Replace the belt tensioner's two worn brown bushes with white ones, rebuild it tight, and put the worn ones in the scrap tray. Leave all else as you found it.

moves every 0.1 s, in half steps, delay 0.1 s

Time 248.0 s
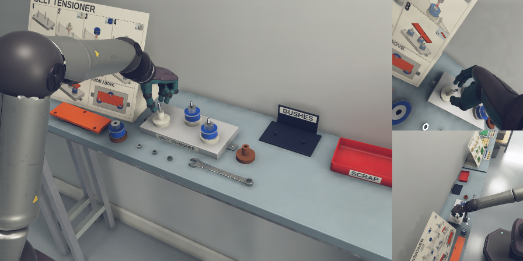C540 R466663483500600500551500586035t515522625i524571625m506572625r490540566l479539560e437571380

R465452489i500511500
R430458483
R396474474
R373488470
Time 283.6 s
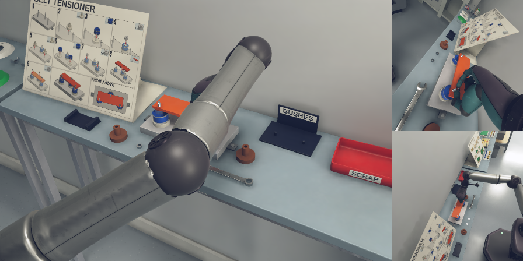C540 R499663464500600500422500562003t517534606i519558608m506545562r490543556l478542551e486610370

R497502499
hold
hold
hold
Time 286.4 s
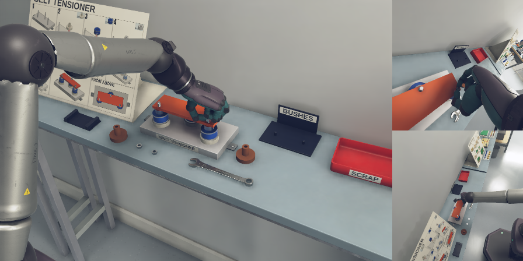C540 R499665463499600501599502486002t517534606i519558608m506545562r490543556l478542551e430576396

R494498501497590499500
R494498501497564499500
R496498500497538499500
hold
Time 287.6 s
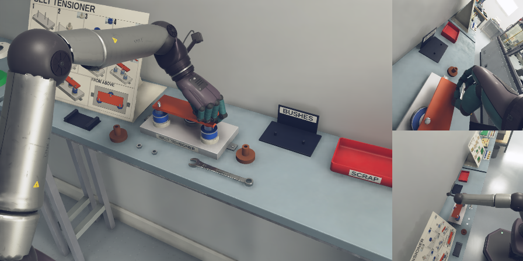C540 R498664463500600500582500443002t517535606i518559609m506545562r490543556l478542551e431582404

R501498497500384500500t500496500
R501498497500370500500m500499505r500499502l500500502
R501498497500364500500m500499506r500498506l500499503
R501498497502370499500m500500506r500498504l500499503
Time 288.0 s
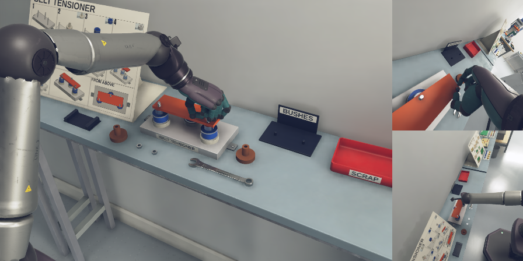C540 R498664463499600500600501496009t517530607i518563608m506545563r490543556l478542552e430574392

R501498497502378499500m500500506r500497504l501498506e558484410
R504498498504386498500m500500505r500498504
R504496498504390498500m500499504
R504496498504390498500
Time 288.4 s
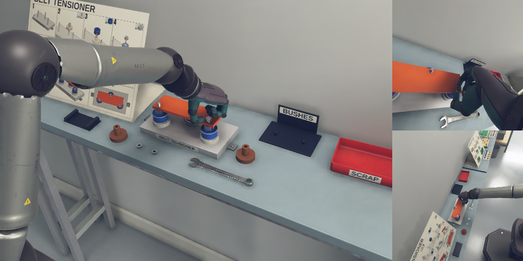C540 R498665463499600498579502561009t517530607i518564608m506544572r490539562l479539558e438570378

R504494500503386501500r500500502l500500501e650562399
R504494500503378501500m500500501
R504490500505370502500r500501501
R504488500506364503500r500501501
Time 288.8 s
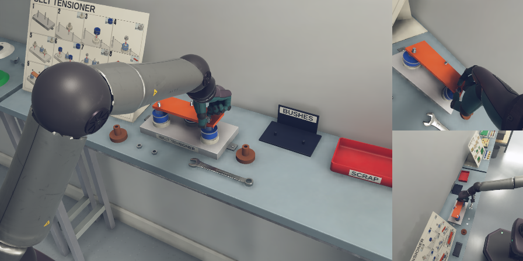C540 R498665464500600497520503598009t517530607i518564608m506543574r490539565l479539560e465582361

R504490498505362504500
R504494498505362504500
R501502497502374504500
R498506496502390504500
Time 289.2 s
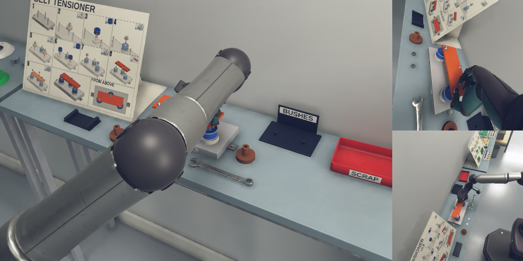C540 R499664464501600500448501585009t517530607i518564608m506543574r490540566l479539560e483603364

R498508496499422503500
hold
hold
hold
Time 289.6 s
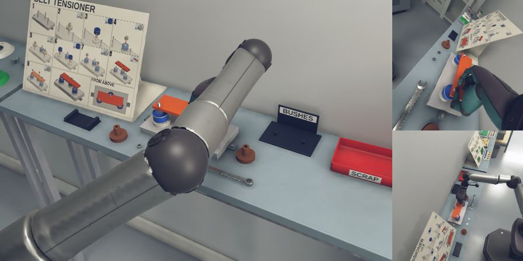C540 R499665464500600500418500558009t517530607i518564608m506543574r490540566l479539560e486610371

hold
hold
Rt500505500i500495500
R499498498500504500500
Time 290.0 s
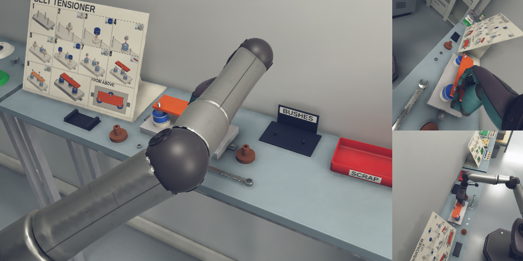C540 R499665464500600500417500556009t517530607i518564608m506543574r490540566l479539560e486611372

R499498498500508500500i500495500
R499498498500514500500t500501500i500495500
R498498496500530500500t500498499i500499499
R498498496500552500500t501502498i501496498m500500499r500500499l500500499
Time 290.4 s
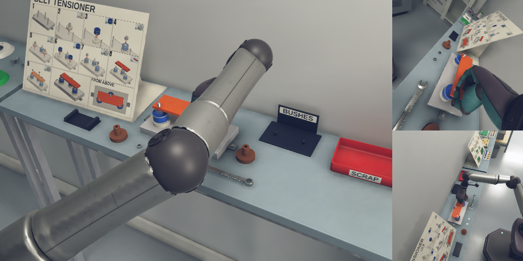C540 R499665464500600500420500560002t517534607i518558608m506543574r490540566l479539560e486610371

R500498496500582500500t501507496i501493496m500500497r500500497l500500497e477440431
R500498496502608499500t501509495i502491494l501500497
R500500496502624499500t501508496m500500497r500500497
R498500496502630499500t501510496i502489494m500500497r500500497l501501498
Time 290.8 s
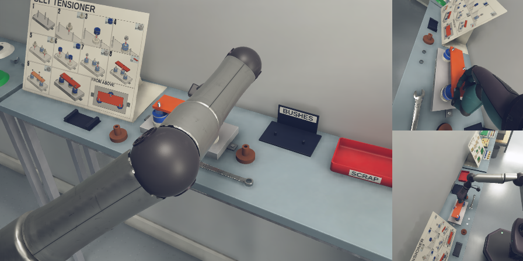C540 R499665464500600499462501592002t518534605i519558608m506543571r490540563l479539557e480597360

R497500495502632499500m500500497r500500497l500500498
R495502496502630499500m500500497r500500497l500500498
R495502496502624499500m500500497r500500497l500500498
R495500496502614499500
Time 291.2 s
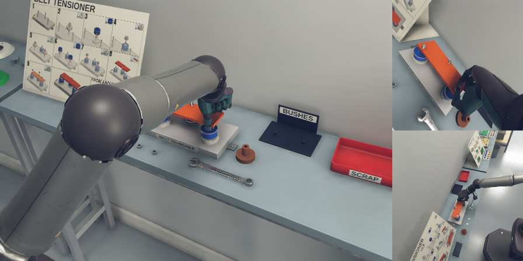C540 R499665464499600499532502595002t517534605i518558608m506544567r490540560l479540554e458577365

R495500496502608499500m500500497r500501498l500501498
R495500496502604499500e379470587
R496498497501604497500
R495498498501610497500t501509496m500501498r499501499l500501499
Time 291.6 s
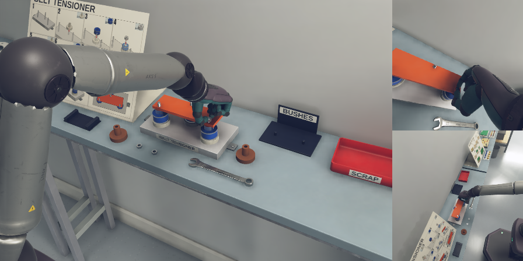C540 R499665463498600499574502567002t517534605i518558608m506544564r490541558l479541552e442571375

R495498498501620497500
R495498498500628496500
R496498500498630496500i503488493r500501499l500500499e478542598
R496498500498624496500
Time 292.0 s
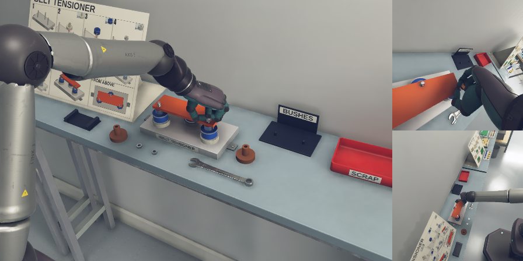C540 R499665463499600500600501499002t518534605i519558608m506545563r490542557l478542551e429574392

R494498501499614498500
R494500501499594498500
R495500503497572499500
R496500502497546499500
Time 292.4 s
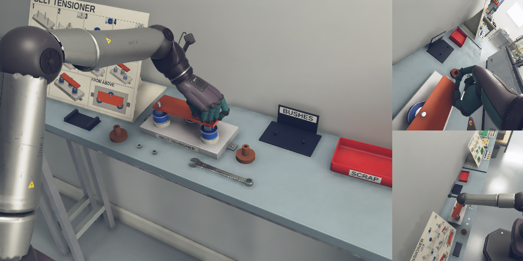C540 R498665463500600501587501450001t516534606i524557608m506545563r490542556l478542551e429580402

Rt504510495r500501499
R496500502500510500500
hold
hold
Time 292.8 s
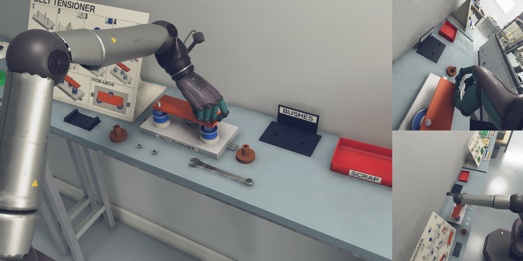C540 R498665463500600500578500437001t517535606i524557608m506545563r490543556l478542551e430583407

hold
R498500501500494500500t502506497i497491494
R498498501500484500500t500501500i499499500
R498496501500462500500t500498500i501502500
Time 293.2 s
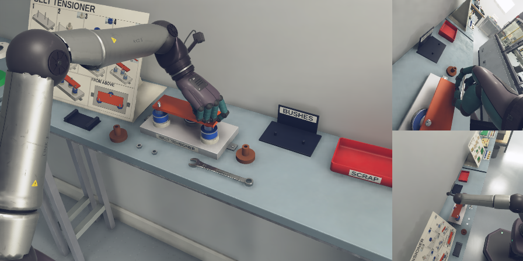C540 R498665463500600500579500438001t517534606i523557608m506545563r490543556l478542551e430583407

R498496501500436500500t500496500i502504500
R499496498500406500500t500495501i502505500
R501496497500384500500t500497500i500505500m500499502r500499502l500499501
R502496495500370500500i497503500m500499506r500498504l500499504
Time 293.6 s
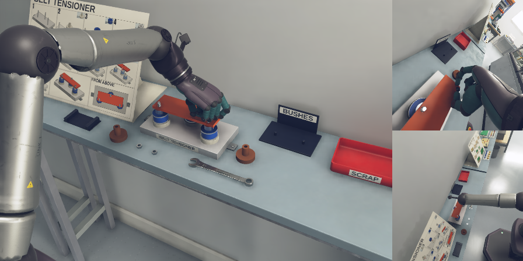C540 R498664464500600500595500470008t517531606i525561608m506545563r490543556l478542551e429578401

R501498497500366500500t501500500i495502500m500499508r500498507l501498506
R501498497500370500500i495501500m500499507e541470403
R499498498502378499500m500500505l500500502
R502496499504386498500i498500500m500501503r500500502l500500502
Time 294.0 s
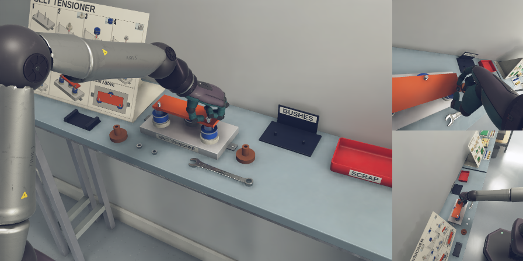C540 R498665463498600498588502548008t517530606i519564608m506543572r490541563l478539557e434570382

R504496498504392498500m500501502r500500502
R504494500504394498500i499500500r500500502l501499503
R504494500503388501500r500500502l501500502e647556401
R503494501503380501500
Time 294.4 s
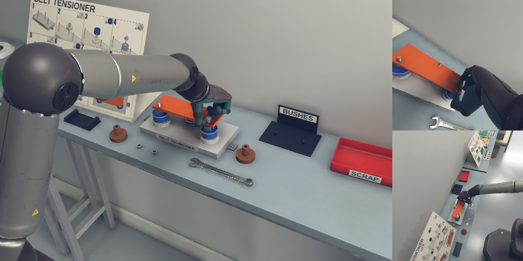C540 R498665464500600498545502589009t517530606i518564608m506544574r490541565l479539559e450574369

R504490500505372502500
R504488500505366502500
R504490498505362504500
R504494498504360503500
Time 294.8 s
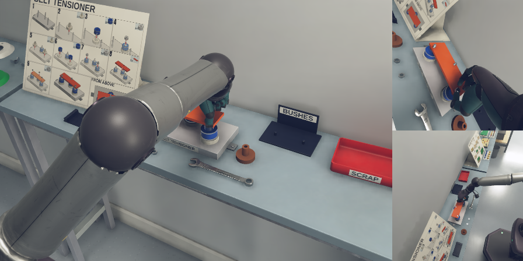C540 R498664464501600498485502599009t517530606i518564608m506544574r490541566l479539560e469586360

R501500497502370504500
R499506498502388504500
R498508496500420504500
R498504496499452503500
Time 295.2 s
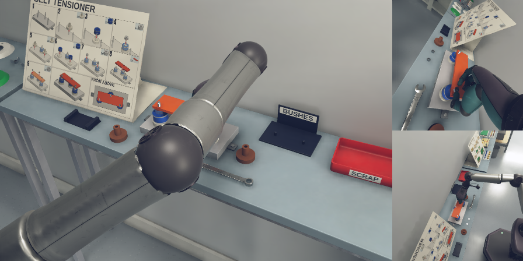C540 R499664464501600500426500567009t517530606i518564608m506544574r490541566l479539560e484605367

R498502496
hold
hold
hold
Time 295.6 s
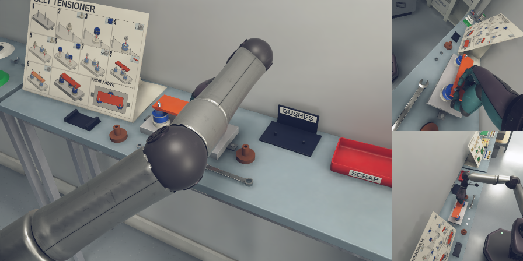C540 R499665464500600500417500555009t517530606i518564608m506544574r490541566l479539560e485609373

R499498498500502500500t500505500i500495500
R499498498500506500500
R499498498500508500500i501495500
R499498498500514500500t500498500i501495500
R499500498500530500500i500499500e499486469
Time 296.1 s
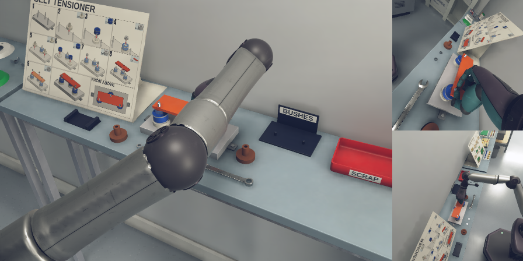C540 R499665464500600500418500558003t517534607i518559608m506544574r490541566l479539560e485609372

R499500498500554500500t500502498i500497498m500500499r500500499l500500499
R500498496500582500500t501507496i501493495m500500497r500500497l500500497
R500498496502606499500t501509496i502491495
R500498496502622499500t501509496i502490494m500500497r500500497l501500497
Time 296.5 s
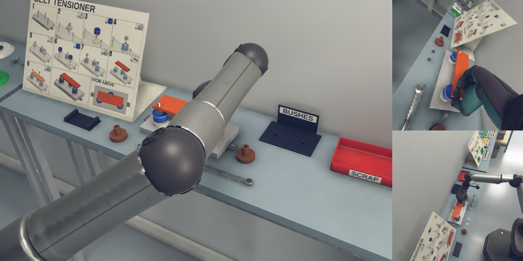C540 R499665464500600499434500575003t517534606i518558608m507544573r490541565l479539559e484605366

R497498495502630499500t501508496m500500497r500500497l501501498
R495500496502632499500t501510496i502488494m500500497l501501498
R495500496502632499500m500500497r500500497l500500498
R495500496502622499500m500500497l500500498
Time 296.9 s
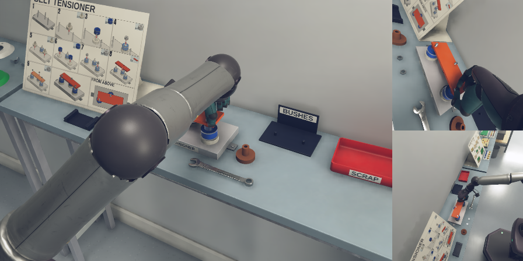C540 R499665464500600499506501600002t518534606i518558608m507544568r490541561l479540555e464581362

R495500496502612499500m500500497r500501497l500500498
R495498496502604499500
R494498497502602499500m500500497r500501498l500501498
R494498497501602497500e397488582
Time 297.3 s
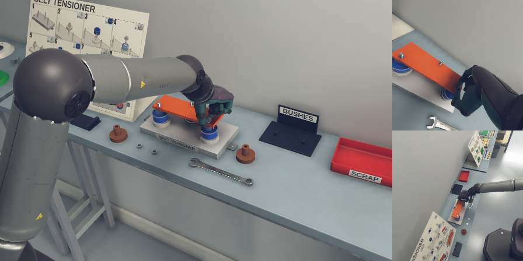C540 R499665463499600499558502582002t518534606i518558608m507544565r490541558l479540553e446572372

R495498498501610497500
R495498498501618497500m500501499r499501499l500501499
R495498498500626496500
R496498500498630496500
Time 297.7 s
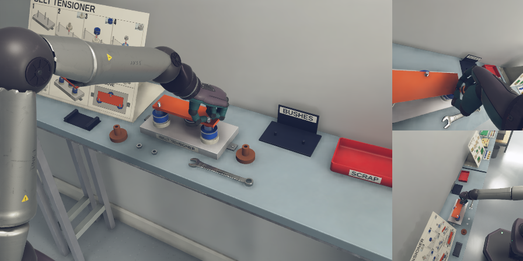C540 R499665463498600500596502527002t518535606i518558609m507545563r490542556l478542551e430572389

R494498501498626496500
R494498501498616496500
R494498501499596498500
R495498503499574498500
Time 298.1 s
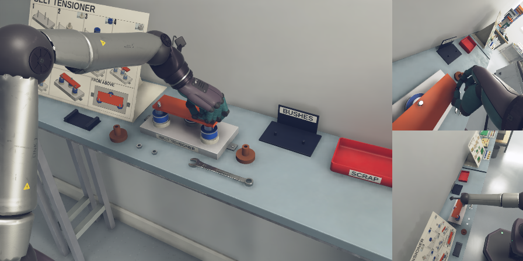C540 R498665463500600500592501461002t518535606i518558609m507545562r490542556l478542551e428580403

R496498502500548500500
R496498502498526501500t501509496i503488492r500501500
hold
hold
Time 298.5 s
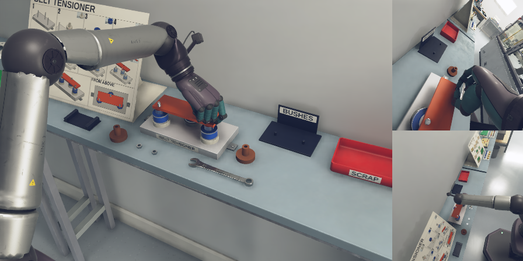C540 R498665463500600500578500438002t518535606i521558609m507545562r490543556l478542551e429584408

hold
hold
R498498501500494500500t501506497i497492495
R498496501500484500500t500501499i499498499
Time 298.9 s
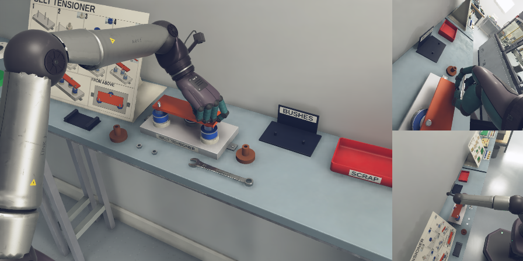C540 R498665463500600500578500437001t517535606i524557608m507545562r490543556l478542551e429584408

R498496501500462500500t500498500i501501500
R497494499500436500500t500496500i502503500e493460449
R499496498500408500500t500494502i501507500m500500501r500499501l500500501
R503496496500384500500t501497500i498507499m500499505r500498503l500498504
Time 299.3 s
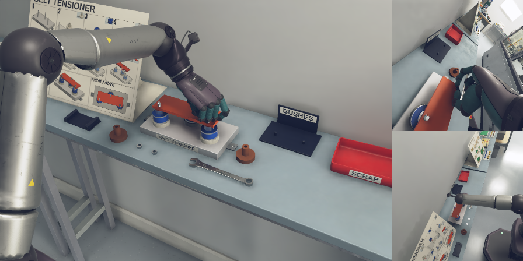C540 R498664463500600500590500456005t516532606i524559608m507545562r490543556l478542551e428579401

R503498496500370500500t501499500i496504500m500499506r500497504l500499503
R501498497502364499500i496501500m500500506r500499506l501498505
R499498498502372499500i496499500m500500506l500500503
R501496497502380499500m500500505r500499503l500500503
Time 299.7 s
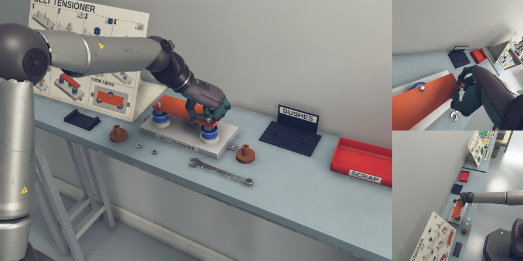C540 R498665463499600499597501524009t517530606i520565608m507544569r490540562l478540556e430571386

R502496499502388499500m500500504r500500502l500500502
R504496498504394498500r500500502e601508410
R504496498504396500500r500500502
R504496500503390501500l501500501
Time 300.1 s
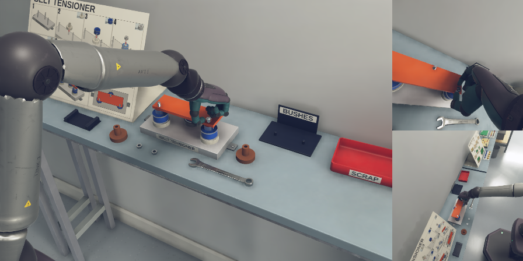C540 R498665463499600498570502572009t517530606i518564608m507544574r490540564l478540558e439571377

R504494500503382501500r500500501
R504490500505372502500
R504488500506366503500l500499501
R504490498505362504500
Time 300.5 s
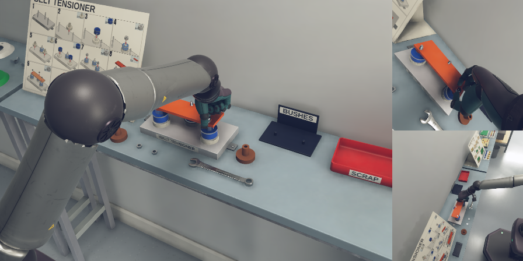C540 R498665464501600497514503599009t517530606i518564608m507544574r490540566l479540559e462580363

R504494498504362503500
R501500497502370504500
R501506497502386504500
R498508496500416504500
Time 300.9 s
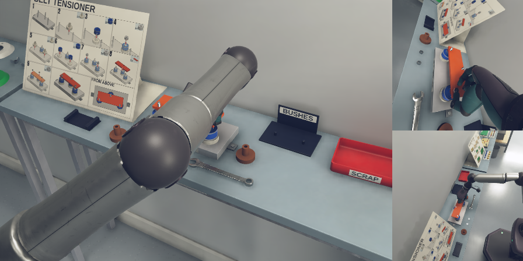C540 R499664464501600500437501577009t517530606i518564608m507544574r490540566l478539560e483603367

R498506496499450503500
hold
hold
hold
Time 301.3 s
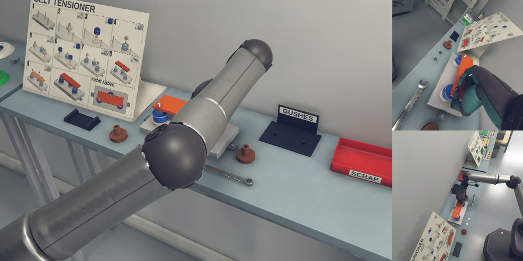C540 R499665464500600500417500557009t517530606i518564608m507544574r490540566l478539560e485608372

hold
R499498498500502500500t500505500i500495500
R499498498500504500500
R499498498500508500500i500495500
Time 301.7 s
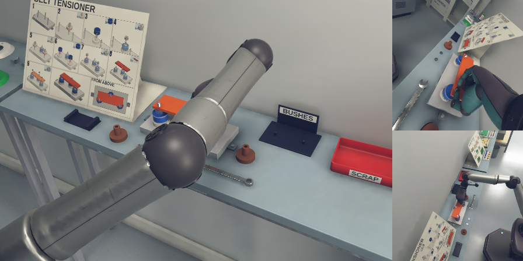C540 R499665464500600500417500556005t517532606i518561608m507544574r490540566l478539560e485609373

R499498498500512500500t500501500i501495500
R499500498500530500500t500497499i500499499
R499500498500552500500t501502498i501496497m500500499r500500499l501500499e490468451
R500500496500584500500t501507496i501493495m500500497r500500497l501500497
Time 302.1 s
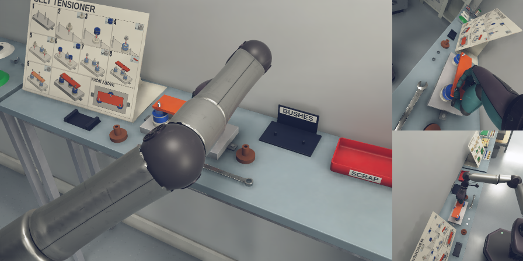C540 R499665464500600500426500567004t517533606i518558608m507544574r490540566l479539560e484606369

R500498496500608500500t501510496i502490495
R500498496502622499500m500500497r500500497l501500497
R497498495502630499500t501510495i502489494m500500497r500500497l501500497
R497500495502632499500t501510495m500500497
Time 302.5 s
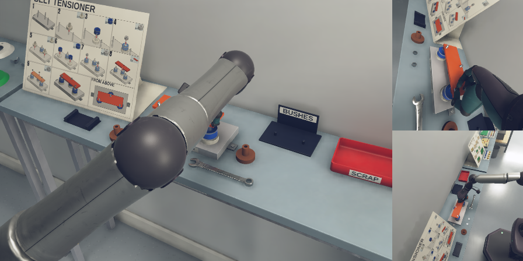C540 R499665464500600499470501595002t518534606i519558608m507544570r490540563l479539556e478595361

R495502496502632499500m500500497r500500497l500500498
R495500496502622499500m500500497r500500497l500500498
R495500496502612499500
R495498496502604499500t501509496m500500497r500501498l500501498
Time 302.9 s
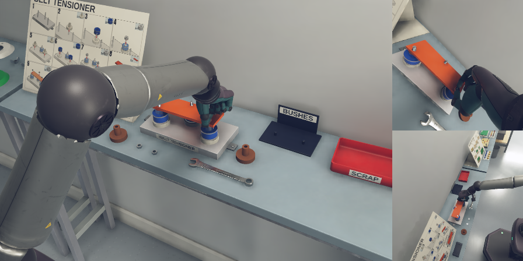C540 R499665463499600499546501589002t518534605i518558608m507544566r490540559l479539553e451574369

R494498497502600499500
R495498498501598497500
R495498498501606497500m500501498r499501499l500501499e415502582
R495498498501616497500
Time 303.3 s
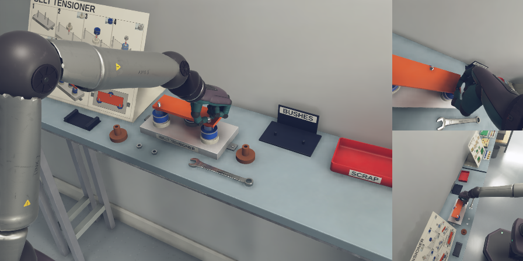C540 R499665463498600500586502551002t518534605i518558608m507544564r490541557l479540552e433570383

R495498498498626496500
R496498500498630496500i502488493r500501499l500501499
R494498501498626496500
R494498501498618496500
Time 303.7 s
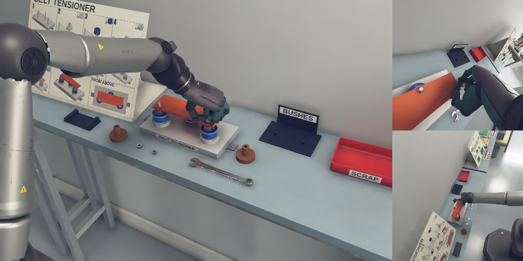C540 R499665463498600500600502493002t518534605i518558608m507545563r490542556l478541551e427574393

R495498503499598498500
R496498502499576498500
R496498502500550500500
hold
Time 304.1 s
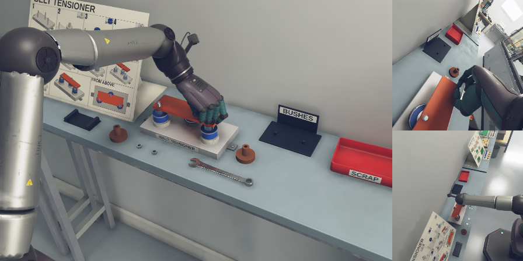C540 R498665463500600500581500442002t518535605i518558608m507545563r490542556l478542551e427583407

R498498501498512501500
hold
R498498501
hold
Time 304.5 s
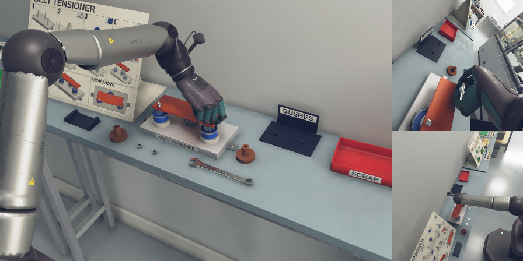C540 R498665463500600500578500437002t518535605i518558608m507545563r490542556l478542551e428584409

R498498501500498500500t500506498i502491495r500501500
R498496501500492500500t500502500i500497499
R498494501500482500500t500499500i500501500r500499500
R498494501500460500500t500496501i499504500r500499500
R500494500500434500500t500494500i499505499
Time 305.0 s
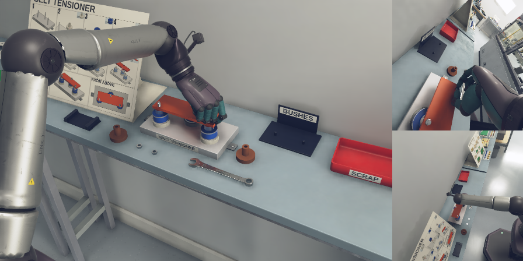C540 R498665463500600500581500442003t517534606i518559609m507545563r490542556l478542550e427583407

R501496497500406500500t500497500
R503496496500384500500i500503500m500499504r500500503l500500502e505440407
R503498496500370500500i500501500m500499506r500499504l500499503
R501498497502366499500m500500506r500499507l501498506
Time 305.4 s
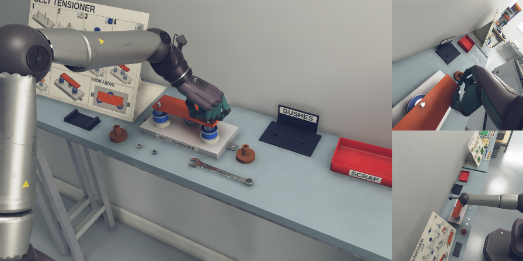C540 R498665463499600499598501480009t517530606i518564608m507545563r490541557l478542551e426576399

R499498498502372499500t500499501m499500506l500499503
R499498498502380499500m499499505r500500504l501498503
R502496499502390499500m500499504r500500502l501499503
R504496498504394498500m500500502r500500502
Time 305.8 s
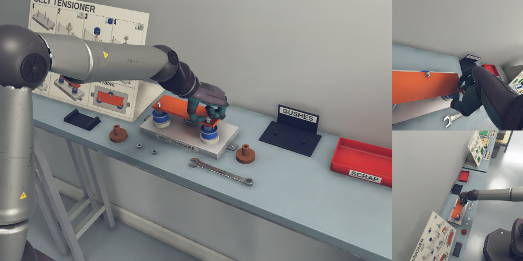C540 R498665463499600498583502556009t517530606i518564608m506543572r490540564l478539556e435570380

R504494498504398500500r500500502
R504496498503392501500m500500501l500500501e641548402
R503494501504384503500l500500501
R504492500504374503500
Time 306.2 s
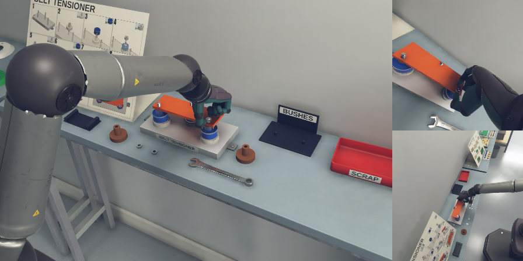C540 R498666464500600497539502592009t517530607i518564608m506543574r490540566l479539559e455576367

R504488500506366503500
R504490500506362503500
R504492498505362504500
R501498497502370504500
